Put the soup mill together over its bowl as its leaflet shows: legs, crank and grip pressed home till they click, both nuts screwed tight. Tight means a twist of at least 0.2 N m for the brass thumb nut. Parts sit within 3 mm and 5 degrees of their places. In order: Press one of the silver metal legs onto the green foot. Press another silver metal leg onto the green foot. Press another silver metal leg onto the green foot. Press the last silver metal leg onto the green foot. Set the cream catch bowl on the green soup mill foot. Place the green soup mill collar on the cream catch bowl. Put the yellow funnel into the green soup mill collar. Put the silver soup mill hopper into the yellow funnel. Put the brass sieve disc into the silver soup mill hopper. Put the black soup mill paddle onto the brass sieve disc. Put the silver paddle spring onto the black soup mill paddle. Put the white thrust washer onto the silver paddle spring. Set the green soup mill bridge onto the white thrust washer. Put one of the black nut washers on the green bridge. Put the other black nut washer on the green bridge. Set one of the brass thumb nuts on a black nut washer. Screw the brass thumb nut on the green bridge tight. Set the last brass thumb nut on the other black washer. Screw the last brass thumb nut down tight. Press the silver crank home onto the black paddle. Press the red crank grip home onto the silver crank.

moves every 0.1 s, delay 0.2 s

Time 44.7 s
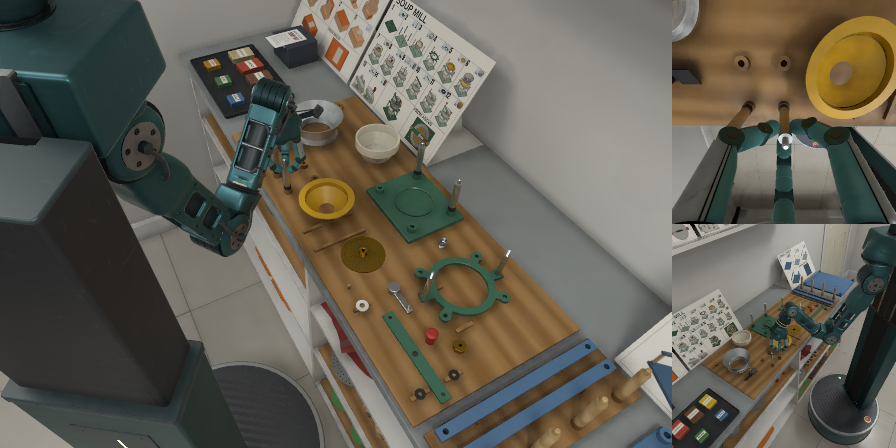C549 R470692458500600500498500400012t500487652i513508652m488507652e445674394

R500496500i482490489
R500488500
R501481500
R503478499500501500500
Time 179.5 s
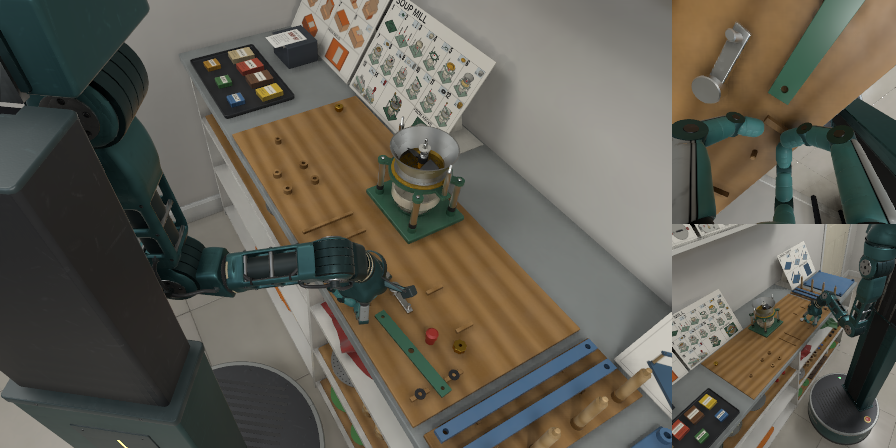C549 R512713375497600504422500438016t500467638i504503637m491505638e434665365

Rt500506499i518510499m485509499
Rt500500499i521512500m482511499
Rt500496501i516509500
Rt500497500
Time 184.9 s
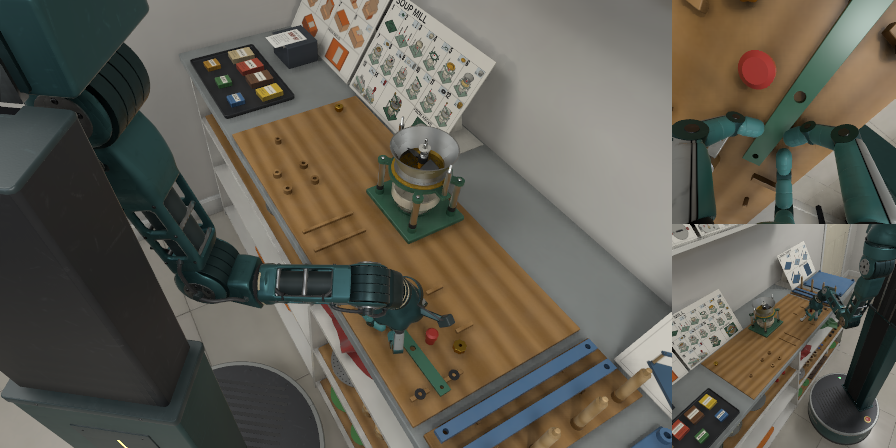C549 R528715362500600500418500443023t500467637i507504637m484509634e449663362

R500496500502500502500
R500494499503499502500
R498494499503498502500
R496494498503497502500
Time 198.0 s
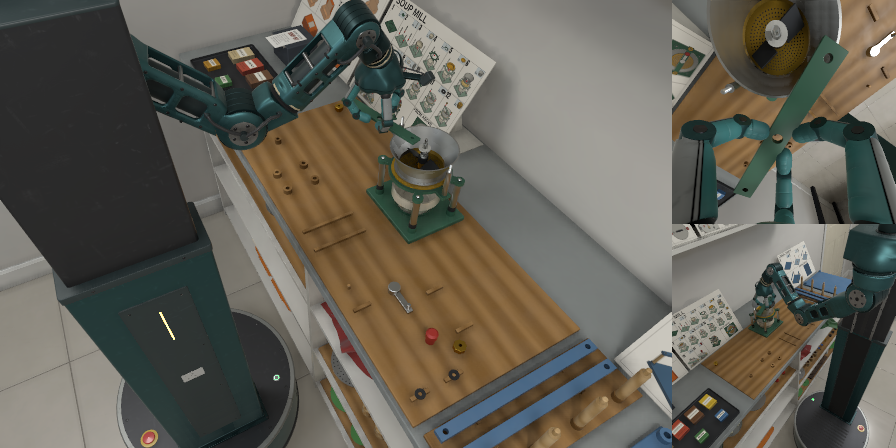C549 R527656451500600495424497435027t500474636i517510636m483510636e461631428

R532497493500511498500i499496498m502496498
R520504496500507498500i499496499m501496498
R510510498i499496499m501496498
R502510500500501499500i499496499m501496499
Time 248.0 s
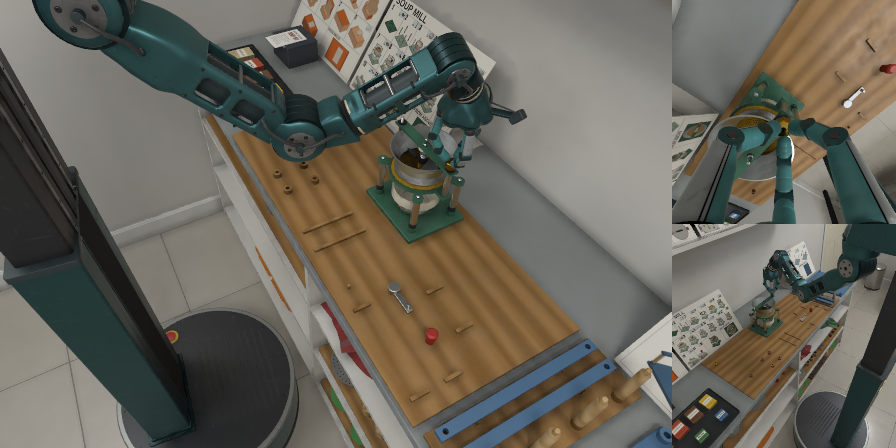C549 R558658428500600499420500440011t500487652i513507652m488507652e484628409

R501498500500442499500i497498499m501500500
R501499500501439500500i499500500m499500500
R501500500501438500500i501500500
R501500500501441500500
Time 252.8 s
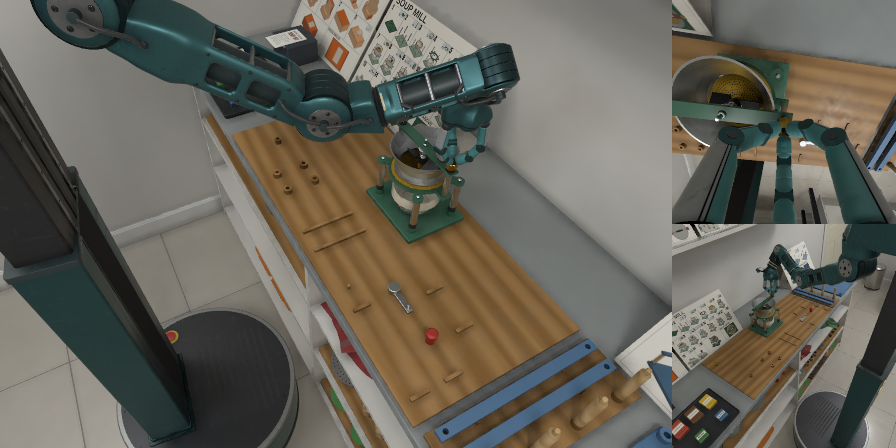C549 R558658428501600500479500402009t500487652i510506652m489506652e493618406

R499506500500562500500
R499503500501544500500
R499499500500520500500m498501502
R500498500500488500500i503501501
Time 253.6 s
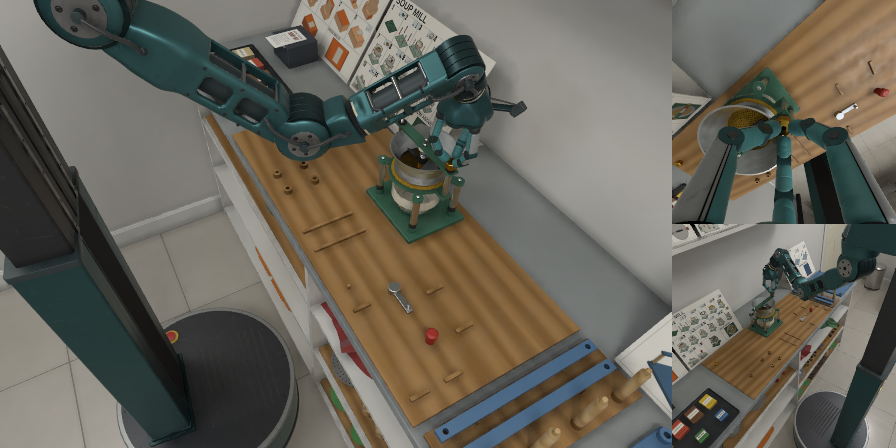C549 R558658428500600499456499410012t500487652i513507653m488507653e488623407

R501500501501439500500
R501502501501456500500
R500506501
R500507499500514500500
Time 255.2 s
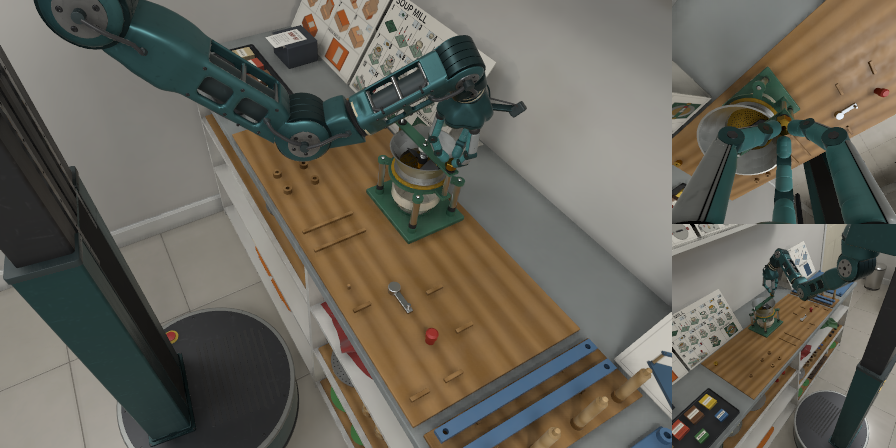C549 R558658428500600499457499410011t500487652i512507653m487507654e489623407

R501500500501440500500
R501502501501457500500
R500506501501481500500
R500507500500513500500
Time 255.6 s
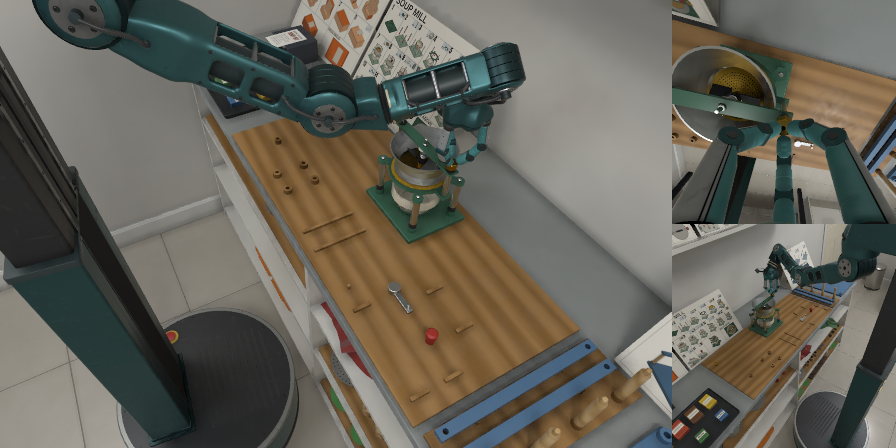C549 R558658428501600501534501406010t500487652i511507653m489506652e498608406

R500506500499542500500
R500506500500558500500
R500506501500562500500m498501502
R500506501500563500500m497502502
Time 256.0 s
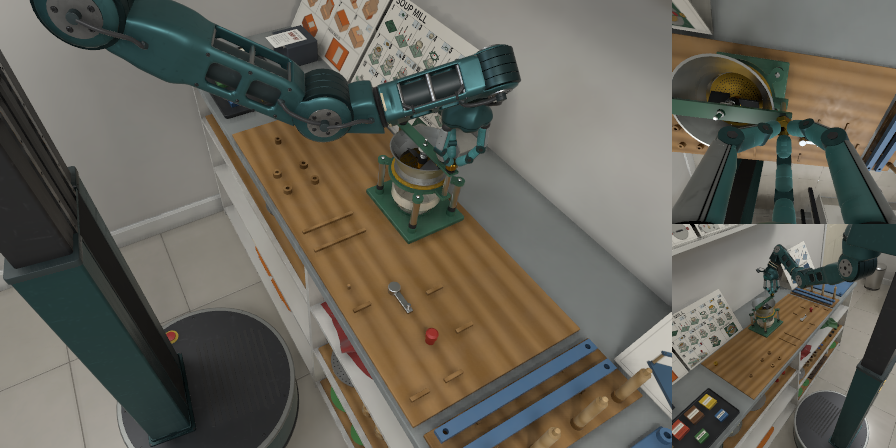C549 R558658428501600500490500401009t500486652i511507653m490506651e493618406

R500505501500563500500
R500502501501545499500m496502503
R501499501501520499500
R501498501500488499500
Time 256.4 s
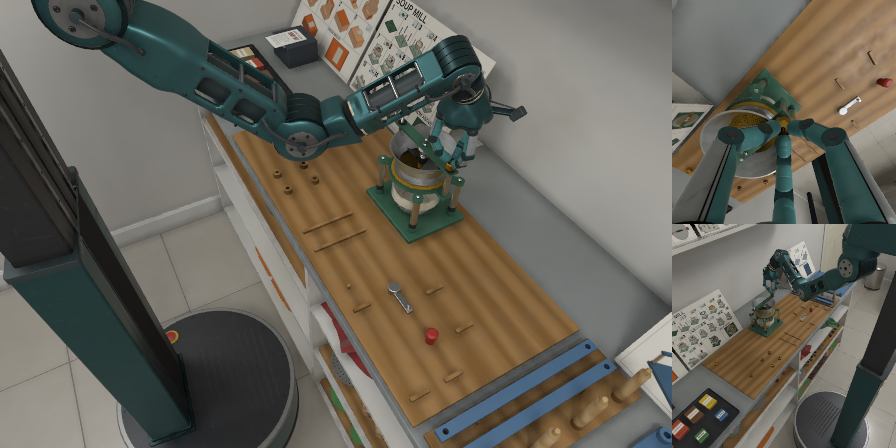C549 R558658428500600500420500440009t500486652i511507653m490506652e484627409

R500498501500460499500m496502502
R500499500500444500500
R501499500500439500500m499501500
R501499500501439500500m501499499
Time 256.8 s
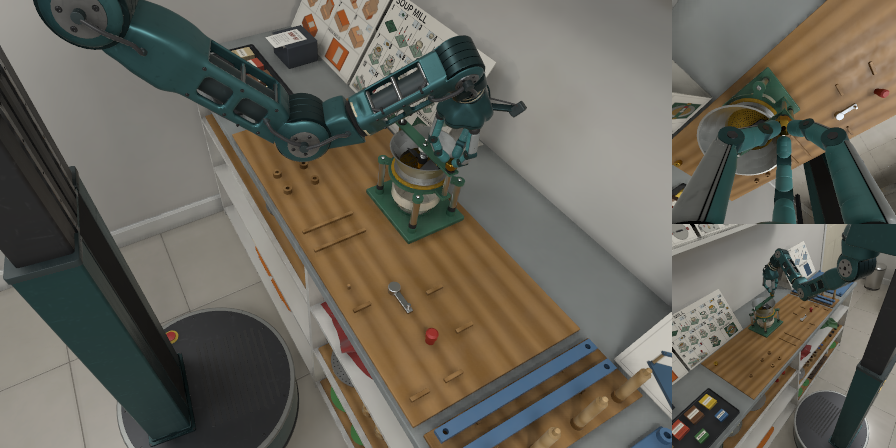C549 R558658428500600499456499410012t500487652i512507653m487508654e488623407

R501500500501440500500m502499499
R501502500501456500500
R500506501
R500507500500514500500
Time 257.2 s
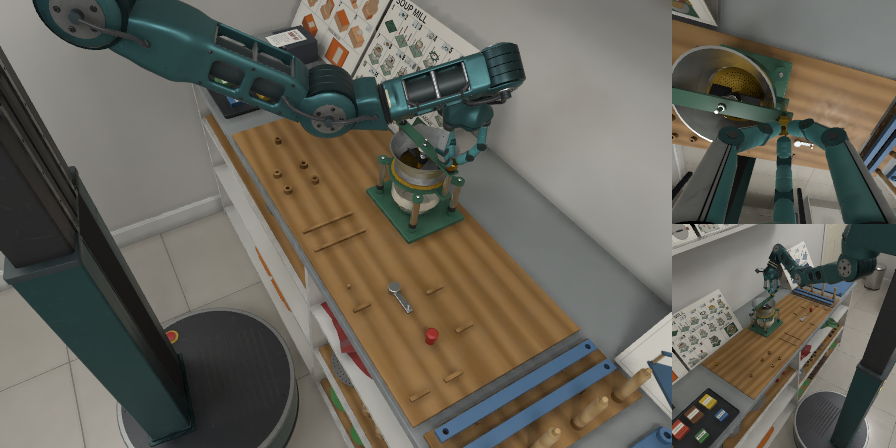C549 R558658428500600501537500407010t500487652i511507653m488507653e498608406

R500507500500542500500
R500507500500558500500
R500507501500563500500
R500507502500563500500
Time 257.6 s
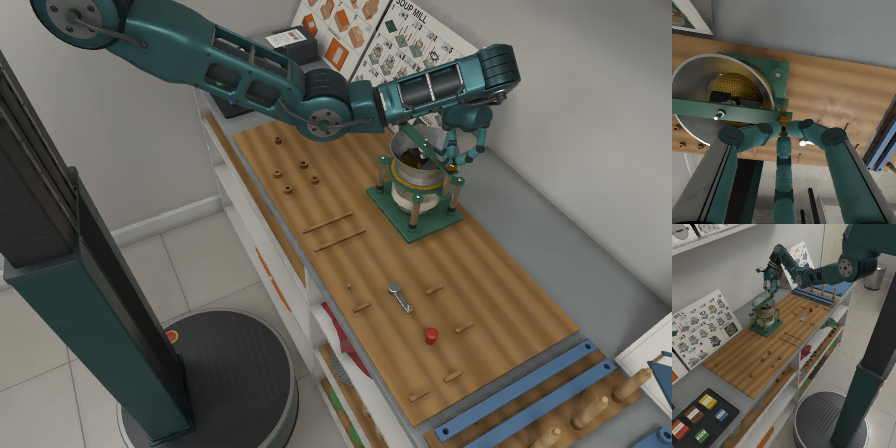C549 R558658428501600500479500402009t500487652i510506652m489506652e493618406

R500506502500562500500i502501501
R501503502501545499500
R501499501
R501498501500488499500i502501501
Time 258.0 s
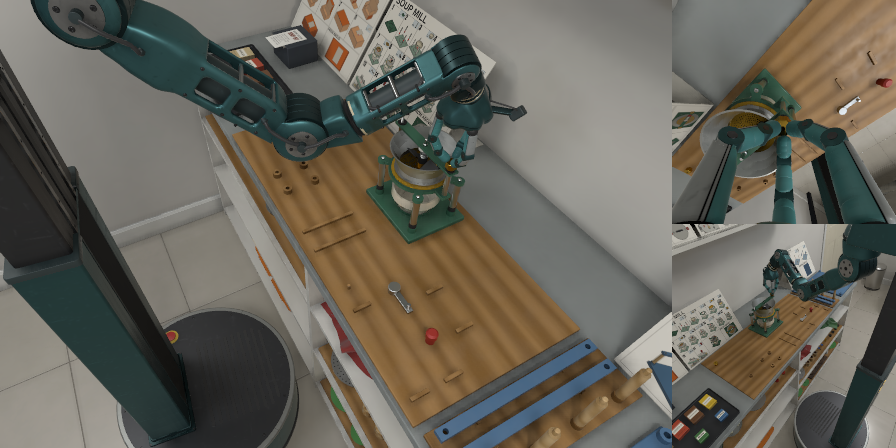C549 R558658428500600500421500438009t500487652i511506652m489506652e485627409

R500499500500460500500
R500499499500444500500
R501499499501439500500i499500500
R502499500501439500500
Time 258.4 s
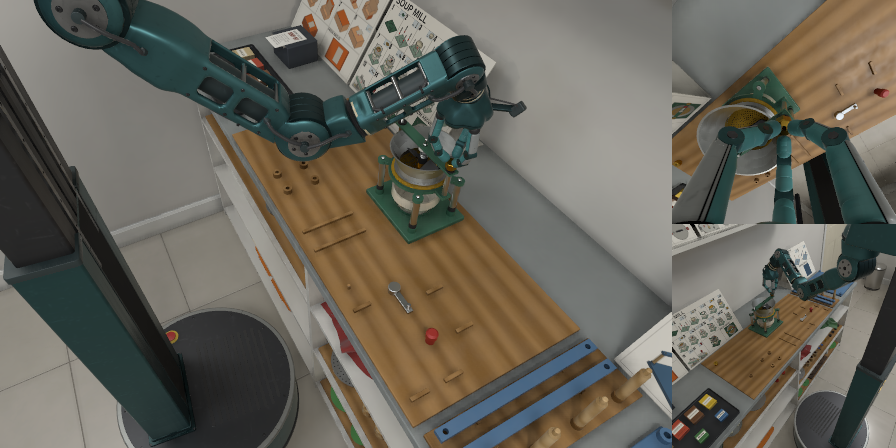C549 R558658428500600499456499410011t500487652i512507653m488507653e488623407

R501500501501440500500
R500499501501457500500
R500499501501480500500
hold
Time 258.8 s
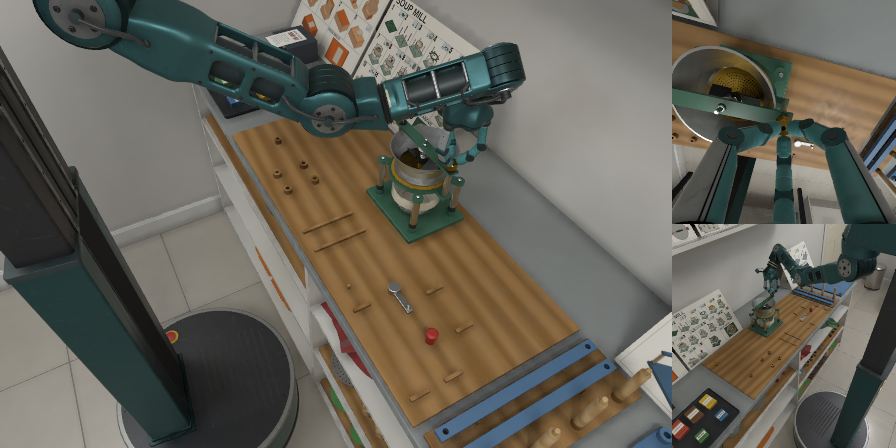C549 R558657428500600501537501407010t500487652i511507653m488507653e498608406

hold
hold
hold
hold
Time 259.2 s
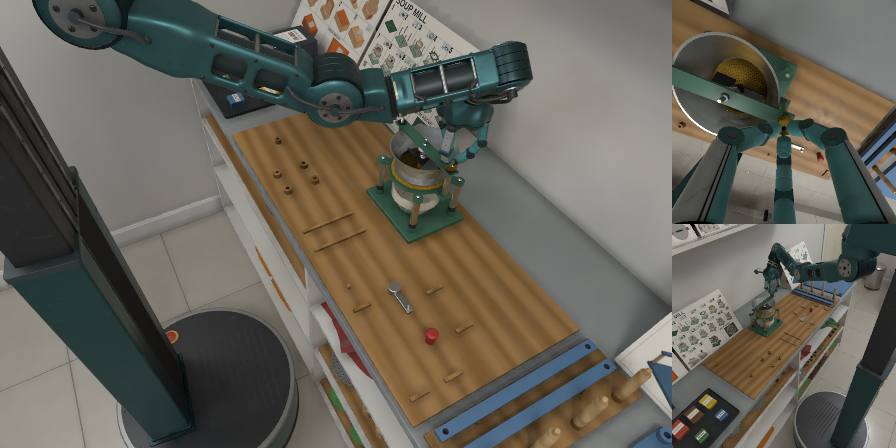C549 R558657428500600501538501408010t500487652i511507653m488507653e499607406

R501501500
hold
hold
R500504500
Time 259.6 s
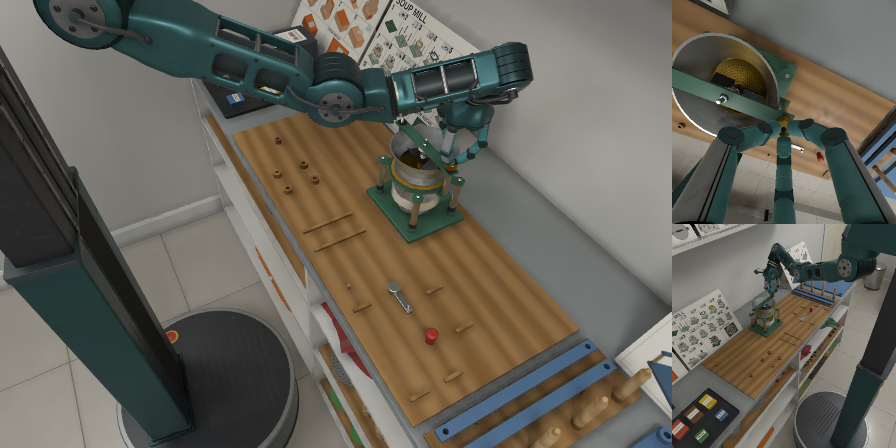C549 R558658428500600501538501407010t500487652i511507653m488507653e499607406

R500507500500504500500
R500508500500523500500
R500507500500545500500
R500507501500558500500
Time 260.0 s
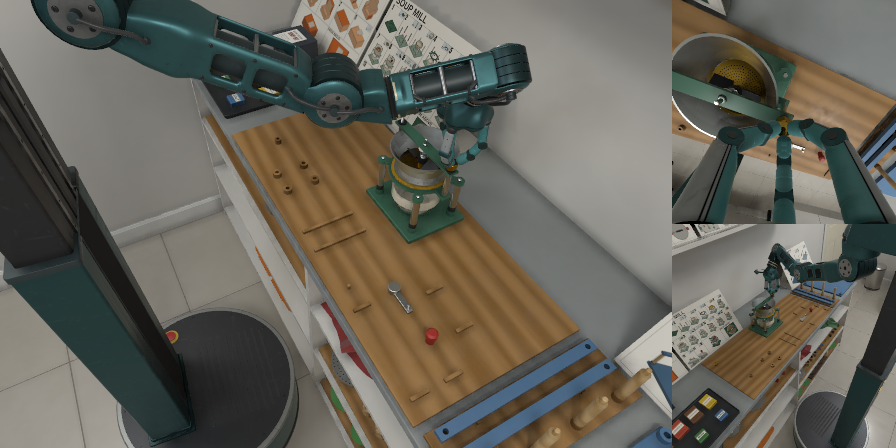C549 R558658428501600500525500403010t500486652i511507653m490506651e498610406

R500507502500562500500t500501500
R500507502500562500500m498501502
R501506502500559500500
R501503502500540499500m497502503
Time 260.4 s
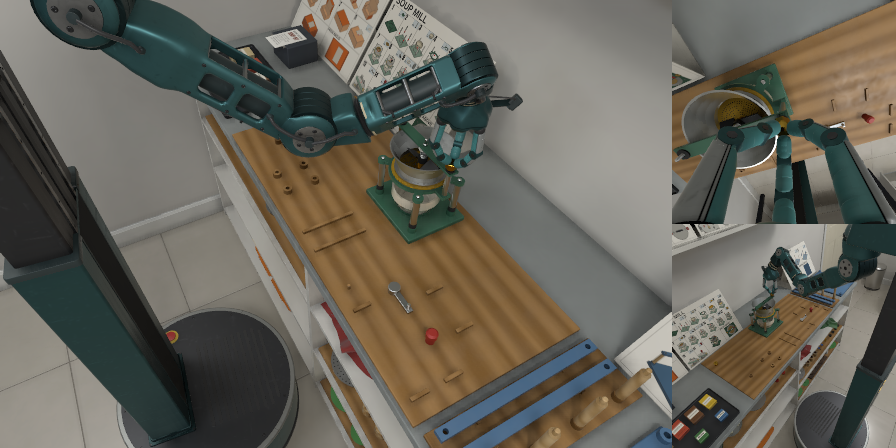C549 R558658428500600499443500418009t500486653i511507653m490506651e487625407

R501499502500514499500
R501499501500481500500
R501500500500455500500m497502502
R500500499500442500500
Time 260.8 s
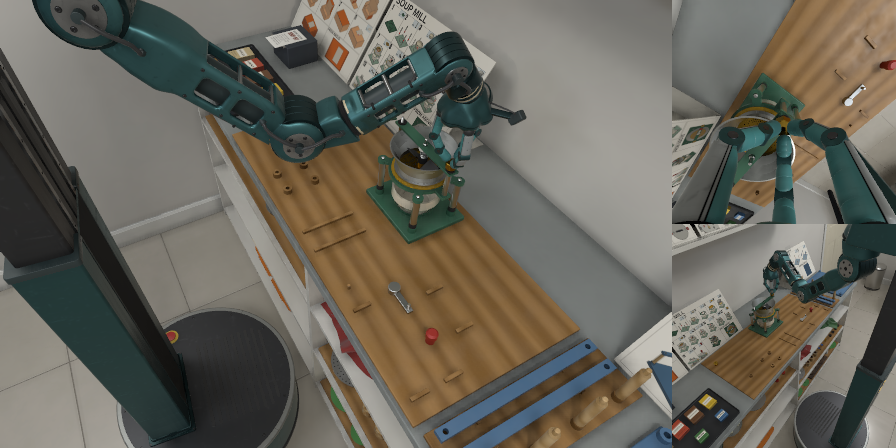C549 R558658428501600499433500426010t500487653i512507653m488507653e485627409

R500500499500438500500
R501501499501438500500m498501500
R501501500501441501500
R500503501501461501500m501499499
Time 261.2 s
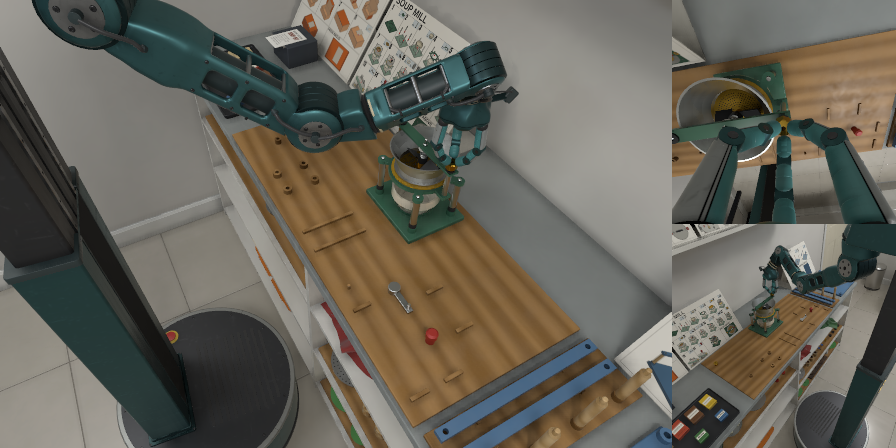C549 R558658428501600500504500400011t500487653i512507653m487507654e494615406

R499506501501487500500
R500506500500519500500
R500506500499544500500m502499499
R500506500500557500500
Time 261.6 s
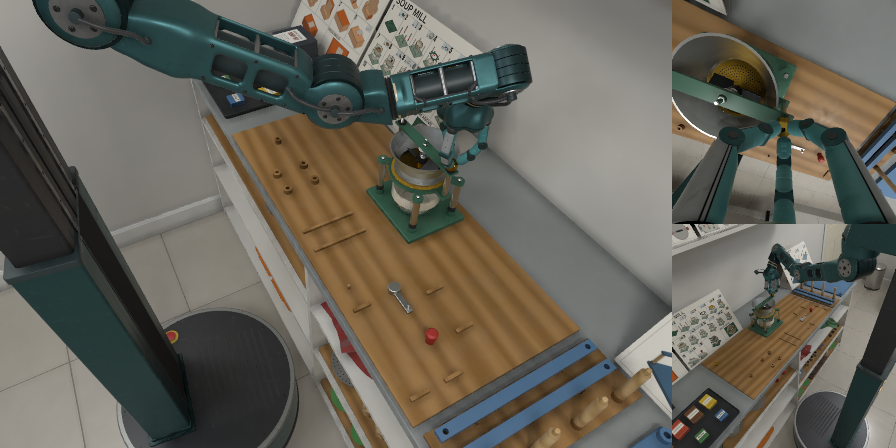C549 R558658428501600501527500404011t500487653i512507653m487507653e498610406

R500506501500562500500i500500499
R500506501500563500500
R500506501500562500500
R501502501501543499500
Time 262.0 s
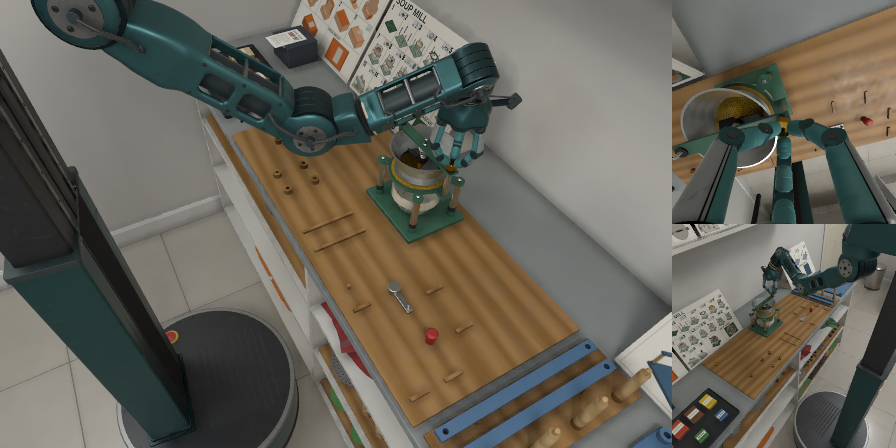C549 R558658428501600499446500416011t500487652i512507652m487507653e487625407

R501499501500517499500m503499499
R501498501500485500500
R501498500500458500500t500499500i499500500
R501498499500443500500
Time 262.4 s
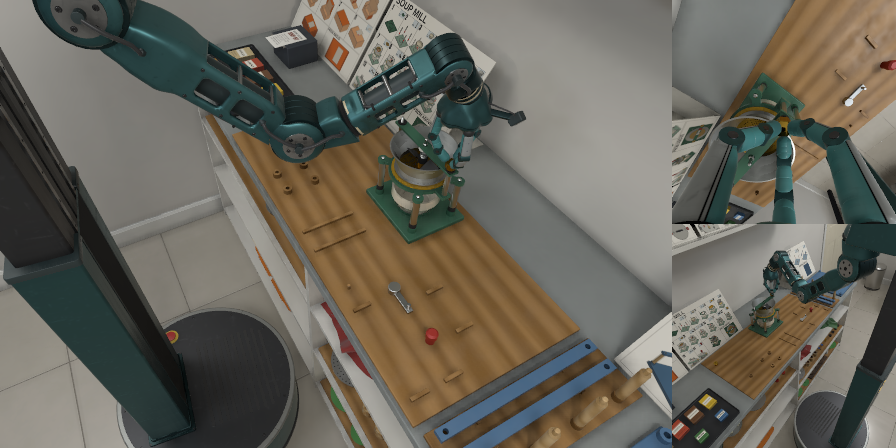C549 R558658428500600500431500428011t500487652i513507652m488507652e485627409

R501499500501438500500
R502499500501438500500m502499500
R501500500501440500500t500501500m500500501
R500502501501459500500
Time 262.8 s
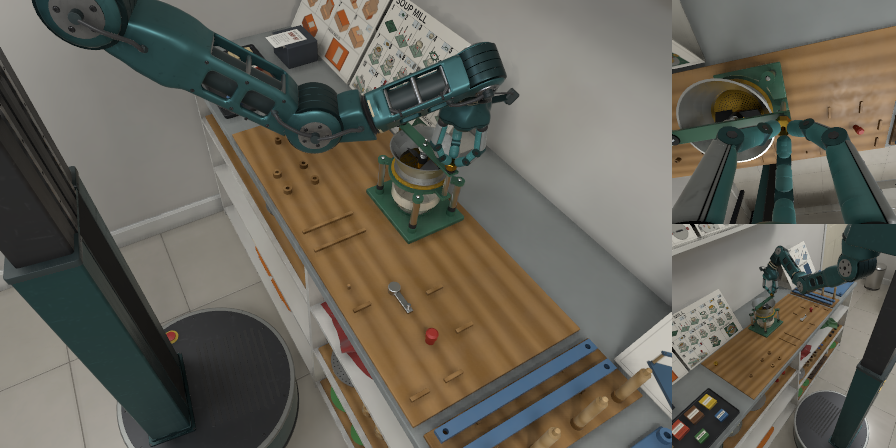C549 R558658428500600500502500400010t500486652i511507652m490506652e494615406

R499506501501484500500m499501500
R500507500500516500500
R500507500500542500500m498501501
R500507501500557500500
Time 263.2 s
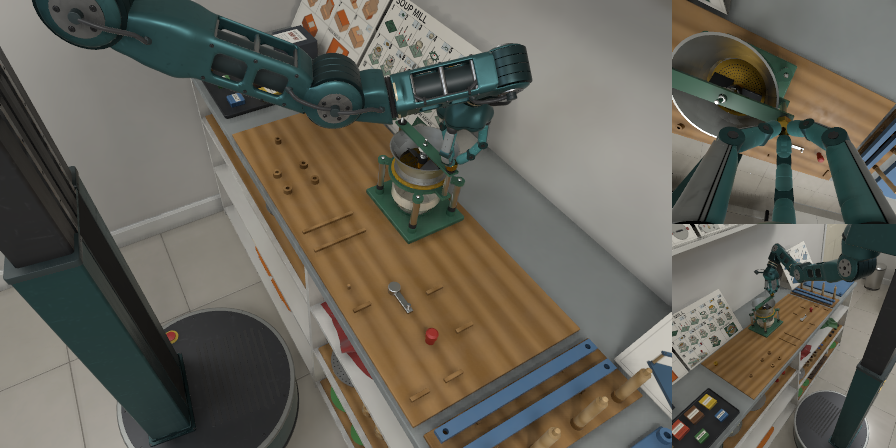C549 R558658428501600500529500404009t500487653i512507652m490506651e498609406

R500506501500562500500m497502502
R501506501500563500500
R501506501500562500500m496502502
R501503501500545499500m496502503
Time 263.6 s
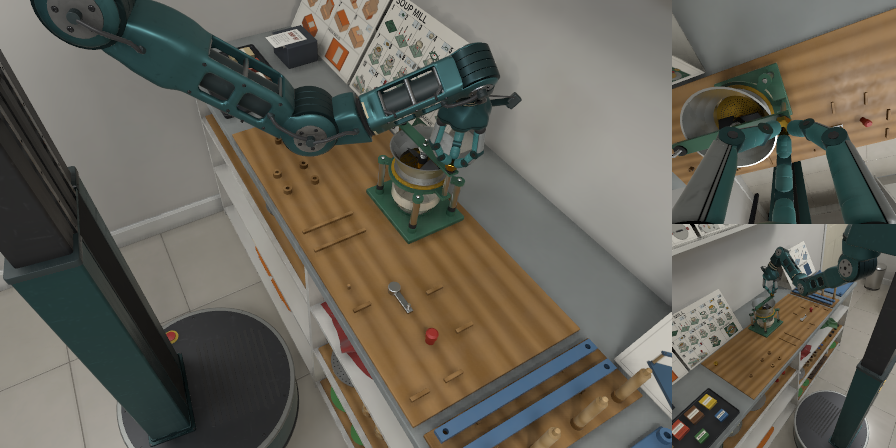C549 R558658428500600499439500421009t500487652i512507652m490506651e488624407

R501499501500520499500
R501498501500488499500m496503503
R500499500500460500500
R500500499500444500500
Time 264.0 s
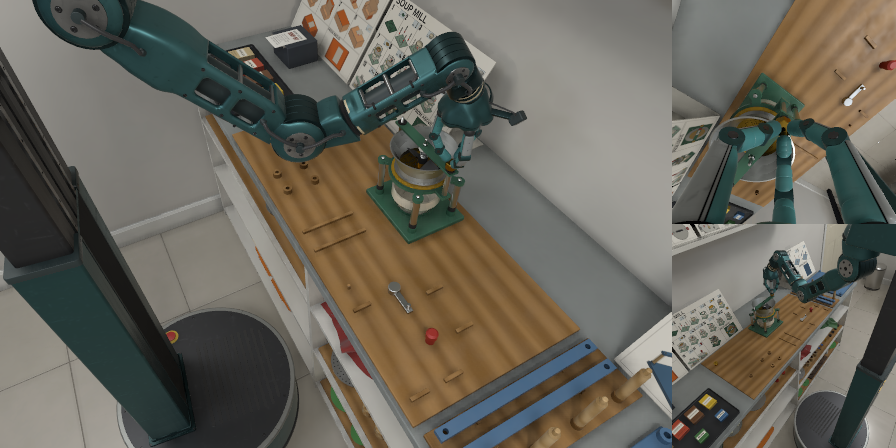C549 R558658428500600499425500434010t500487652i512507652m488507653e485627409

R500500499501439500500
R501500500501438500500m500500499
R502500500501439500500m502499499
R501502501501457500500m502499499
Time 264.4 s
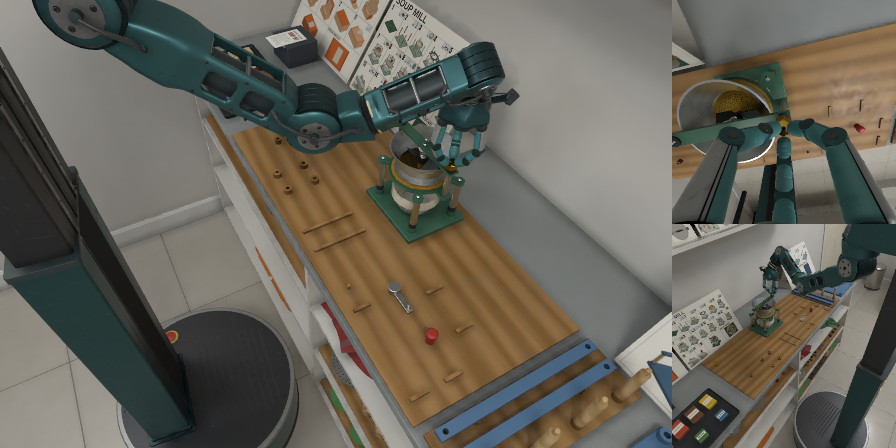C549 R558658428501600499500499400012t500487652i512507652m486508654e494616406

R500506501
R499507500500513500500
R500506500500540500500t500499500
R500506500500556501500m501499499
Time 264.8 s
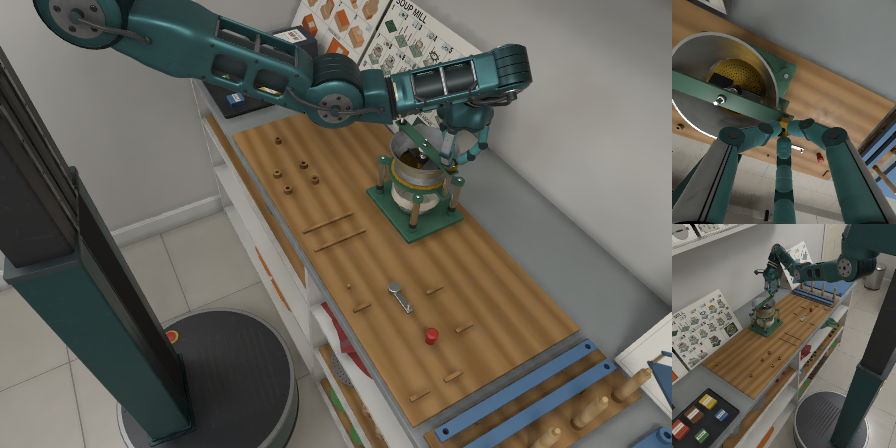C549 R558658428501600500530500405011t500487652i512507652m488507653e498609406

R500506501500561500500
R500506501500563500500m501499500
R500506501500563500500t500500501
R501503501500547499500t500502499i497498498m504498498
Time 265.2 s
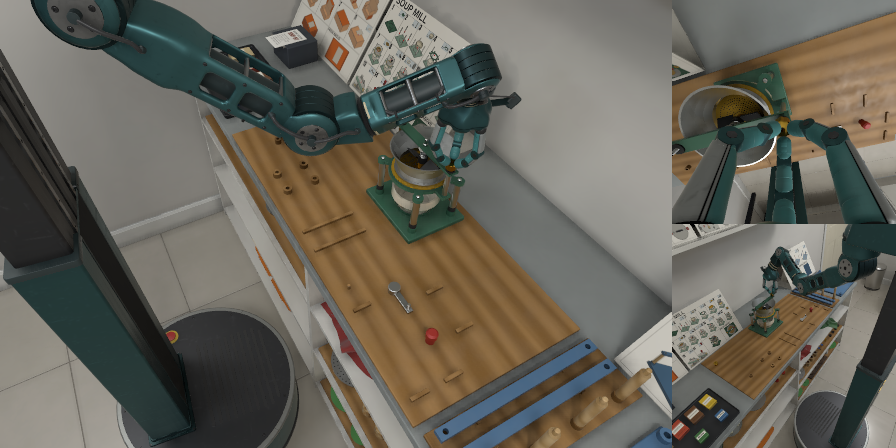C549 R558659428500600500440500420011t500487652i512507652m488507652e488624407

R501499501500523499500t500505498i492496496m507496496
R501498501500492500500i493496497
R501498501500462500500t500504498i494496497m506496497
R501498500501444499500
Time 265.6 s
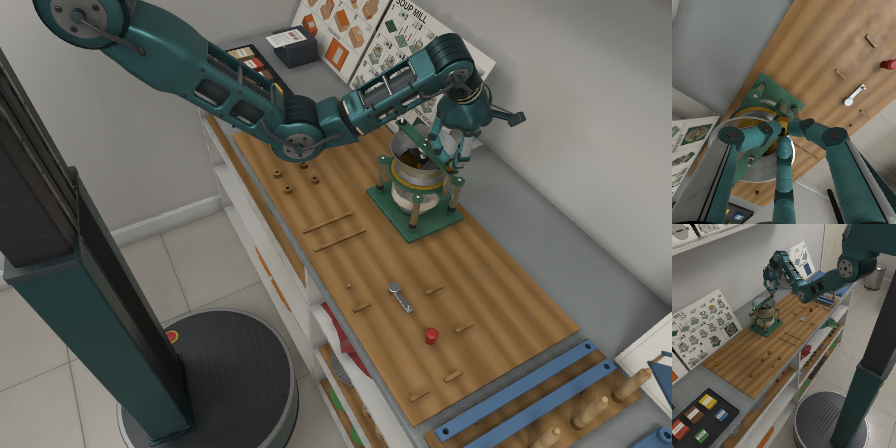C549 R558659428500600499423499436010t500487652i512507652m488507652e485627409

R501498500501439499500t500503498m505497497
R501498501501439500500i495497497
R501498501500439500500t500502499
R500498501501454500500t500503499i494497497
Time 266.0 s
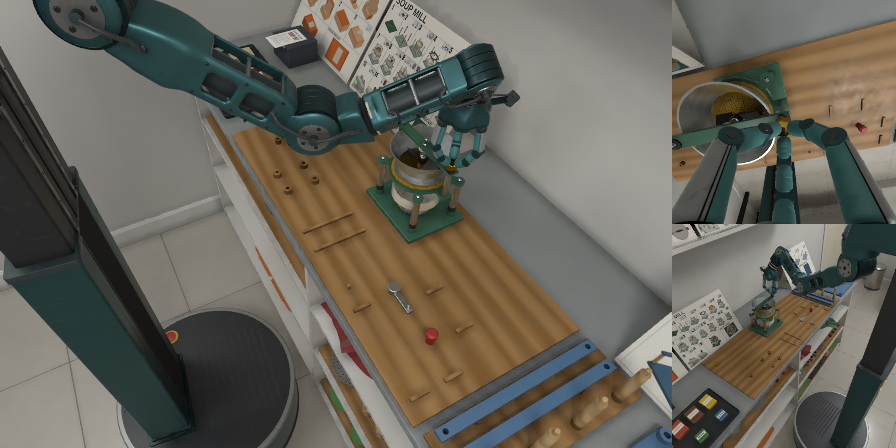C549 R558658428500600500508500400010t500487652i512507652m488507652e493617406

R500498501501478500500t500504498i493496496m507496496
Rt500504498
Rt500497502i500500501m501500500
R499499501i501500501
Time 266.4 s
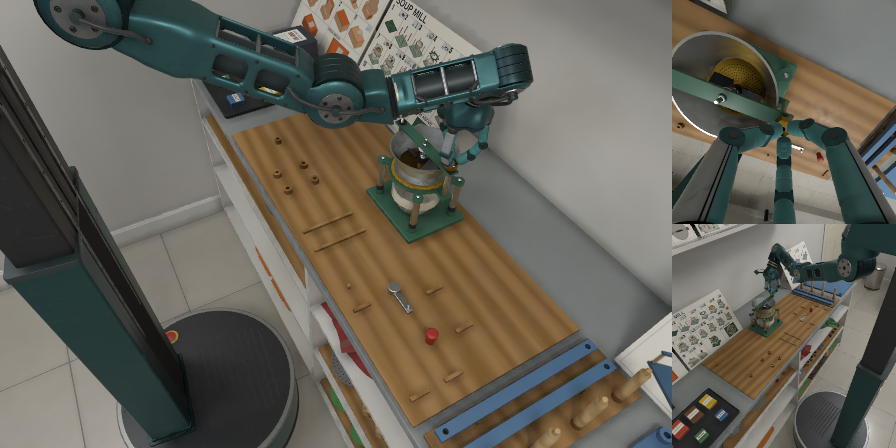C549 R558658428500600501538501408003t500491650i508505651m491505650e499607406

hold
R500502500
R501505499
R500508499500505500500
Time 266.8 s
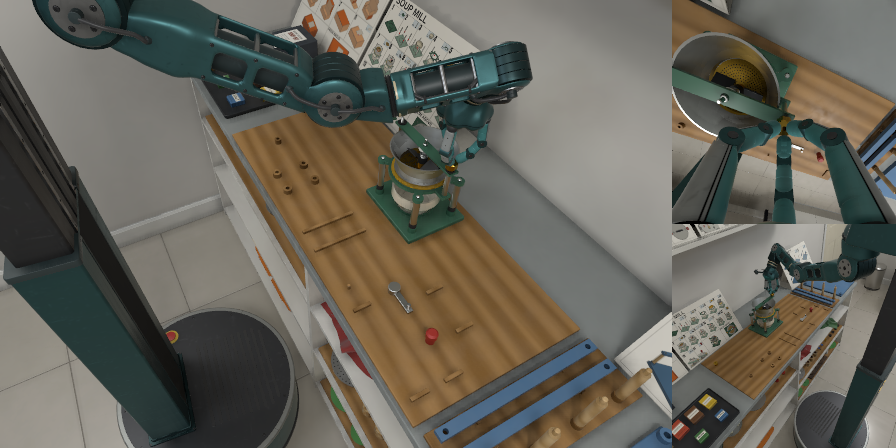C549 R558658428501600501538500407010t500487653i511506653m489506652e499607407

R500508499500526500500
R499508499500547501500
R499507499500559501500i502501501
R499507500500562501500m499500501
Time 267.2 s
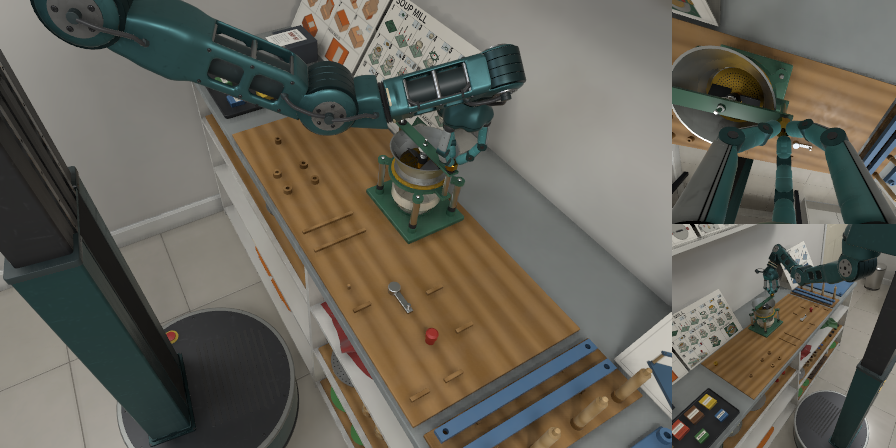C549 R558658428501600500505500400009t500487653i510506652m489506652e495615406

R499507500500562500500
R499506500500558500500i503502502m499501502
R500503501500538500500
R500499501500511500500
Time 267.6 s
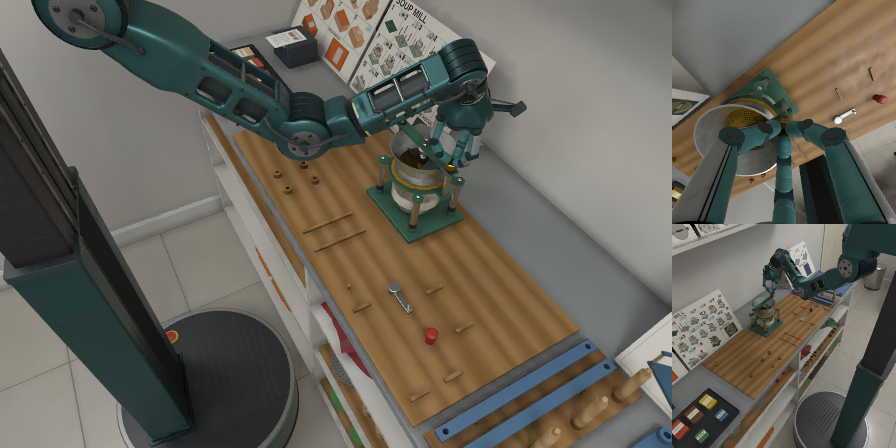C549 R558658428501600500427500432008t500486653i510506652m489506652e485627409

R500499500500478500500
R500500499500453500500i503501501m498501501
R501500499500442500500i501501500m498501501
R501500499500439500500i499500500
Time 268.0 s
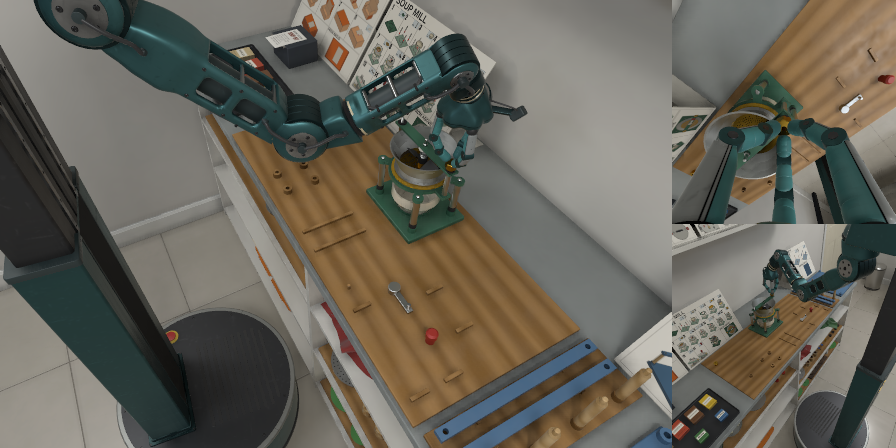C549 R558658428501600499452500412011t500486653i513508653m489506653e487625407

R501500500501438500500i498499499
R500501500501442501500
R500504500501463501500m498501500
R500508500501490500500
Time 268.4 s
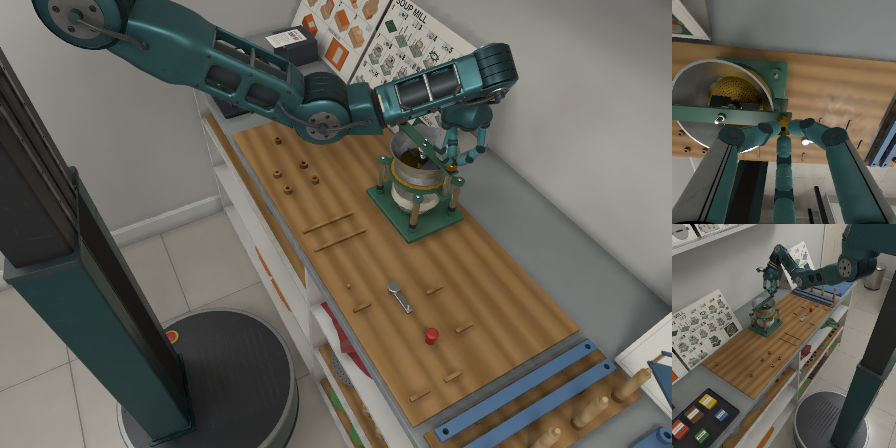C549 R558658428501600500526500404010t500486653i512507653m489507653e497610406

R501508500500522500500
R501507500499546500500
R501507500500558500500
R500507501500562500500
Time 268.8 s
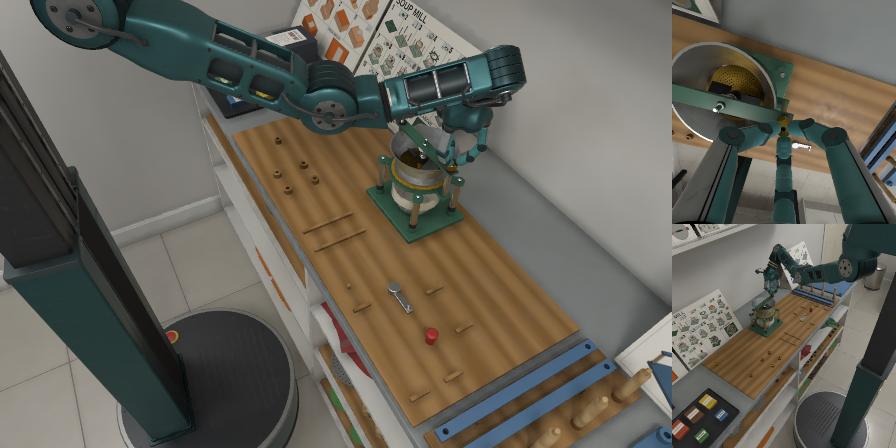C549 R558658428501600500507500400010t500486653i512507653m489506651e495614406

R501507501500563500500m497502503
R501506501500560500500
R501503501500540499500
R501499501500515499500m496502503
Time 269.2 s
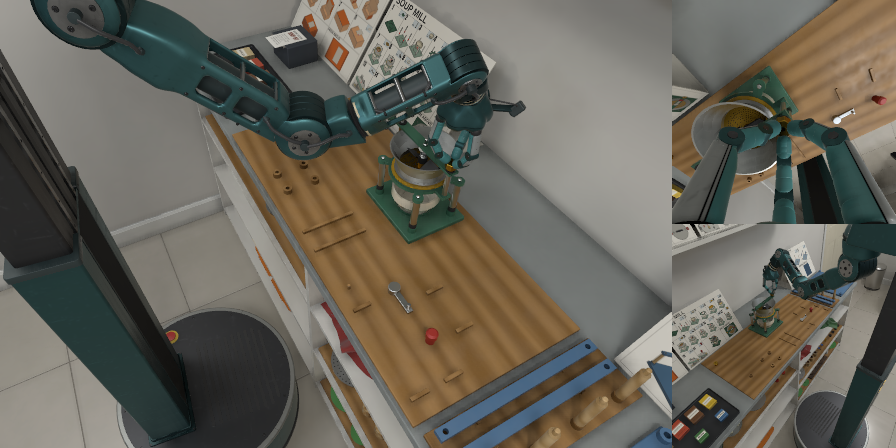C549 R558658428500600500428499431010t500486653i512507653m489506651e485626408

R501499501500482499500
R501500501500455499500
R501500499500442500500
R500500498501439500500
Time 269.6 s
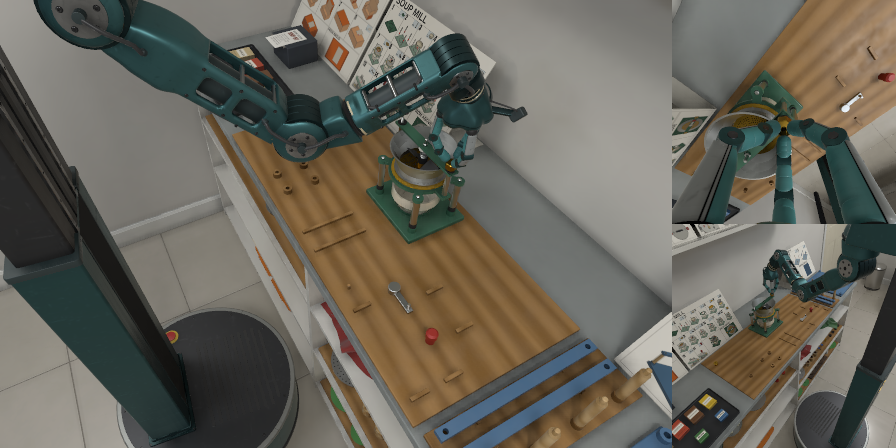C549 R558658428501600499451500413011t500486653i512507653m488507653e487625408

R501501499501439500500
R502500501501441500500m501499499
R501503501501461500500
R499506501501487500500m502499498
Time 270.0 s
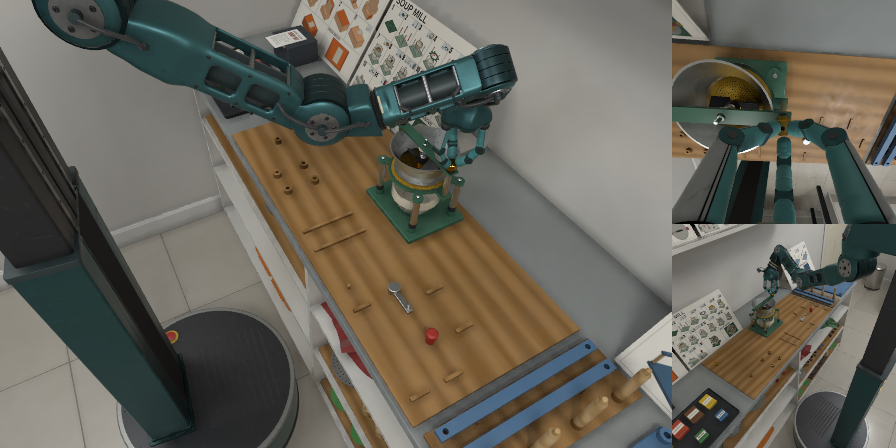C549 R558658428501600500525500403012t500486653i511507652m486508654e497611406

R499507500500519500500
R500507500499544500500
R500506500500558501500m502499500
R500506500500562501500
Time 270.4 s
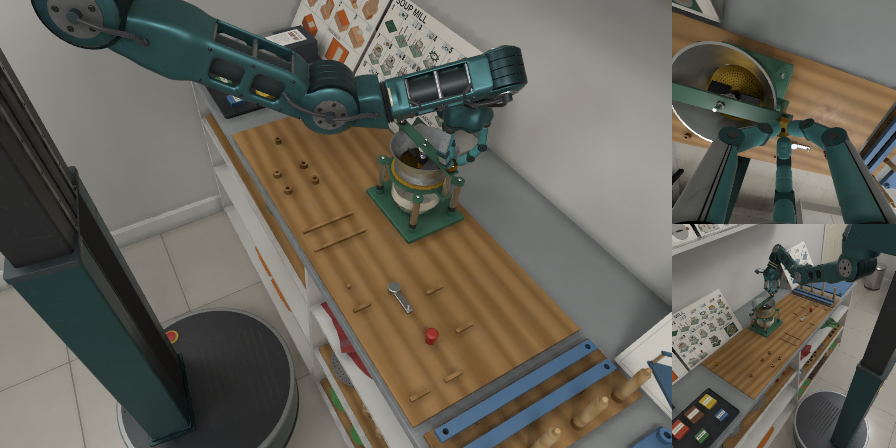C549 R558659428501600500509500400011t500487652i512507652m487507652e495614406

R500506501500563500500
R500506501500562499500m502499500
R500503501500543499500m503498500
R501499501
